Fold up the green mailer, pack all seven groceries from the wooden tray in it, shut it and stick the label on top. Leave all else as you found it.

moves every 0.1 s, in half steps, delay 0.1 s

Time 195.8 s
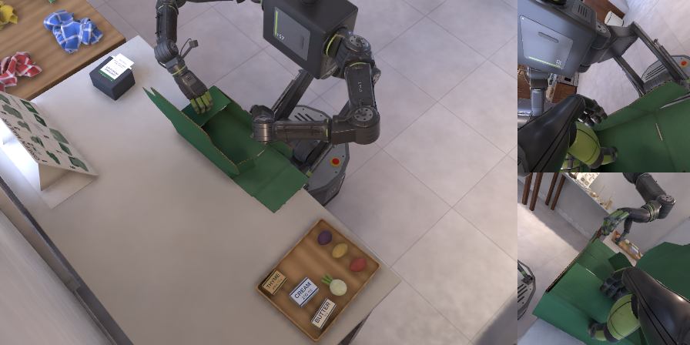C560 R457904555512599488571483432054t515508624i522579625m504576623r488576622l472577610e429865649 L505896523463591520464506407050t515486625i521421626m504421625r487420622l472418610e582838486

L492490465503470491500
L494496464501472492500
L492498463501472492500
L492502463501470492500
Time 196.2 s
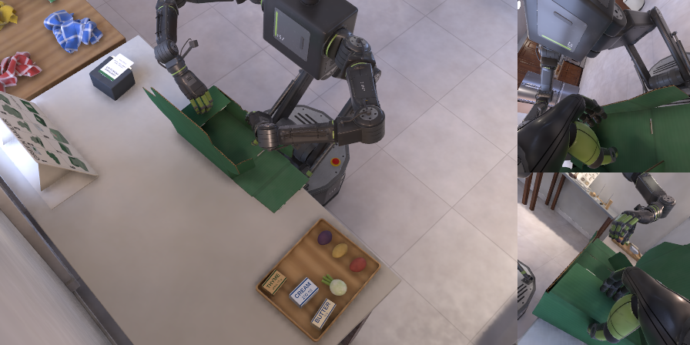C560 R457904555512599488571483432054t515508624i522579625m504576623r488576622l472577610e429865649 L504894515465593513486508401051t515486625i521420626m504420625r487420622l472418610e586837486

L494502464501470492500
L494502464501472492500e510494500
L492504465503472491500e506494501
L491504465501470492500e506502499
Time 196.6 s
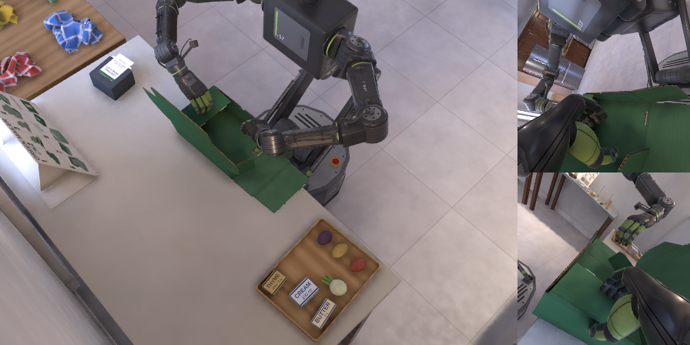C560 R457904555512599488571483432054t515508624i522579625m504576623r488576622l472577610e429865649 L503894508469595507509510401051t515486625i521420626m504420625r487420622l472418610e588837486

L492506465501470492500e508512499
L492504465501472492500
L492504465501472492500
L494500473501478494500
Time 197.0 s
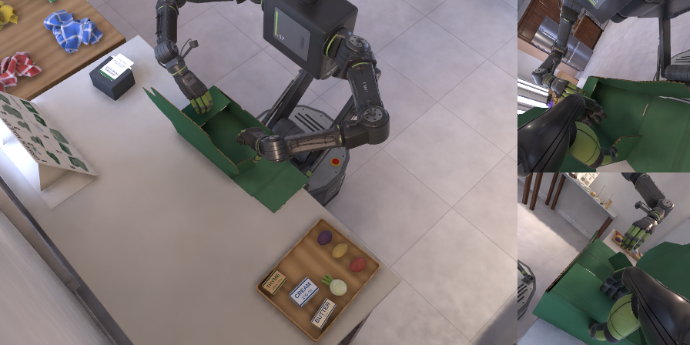C560 R457905555512599488571483432054t515508624i522579625m504576623r488576622l472577610e429865649 L501896500475597501531509405051t515486625i521420626m504420625r487420622l472418610e589838486

L497500482502486498500
L498500490500492500500
hold
hold
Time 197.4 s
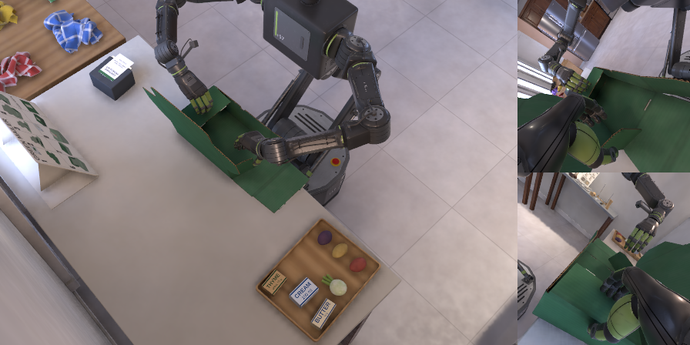C560 R457905555512599488571483432054t515508624i522578625m504576623r488576622l472577610e429865649 L500896497476597499540509409051t515486625i521420626m504420625r487420622l472418610e590838486

L498512498i500501500m500501500
L494524501500498498500t500499500m500501500r500502500l500502500
L492536501500496498500t500493499i500504499m500502499
L490542502t500496500i500504500m500504500r500504500l500503500
